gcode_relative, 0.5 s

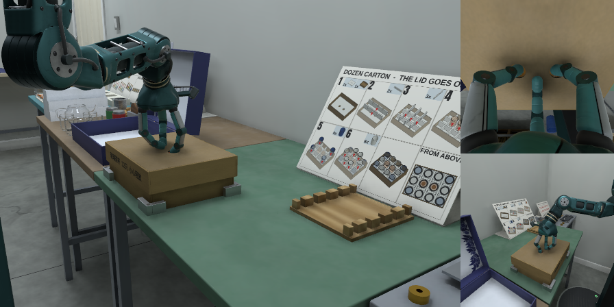R 360 123 95, 2 1 -100, -69 -72 -2, 32, tips 0 -36 152, 30 17 153, 2 -1 143. Base. Camera -221 -672 363, 69 67 -28, 70 -71 0

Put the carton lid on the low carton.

G91 G1 X1.0 Y-0.8 Z14.7 A0.0 B0.0 C0.0 S31.0
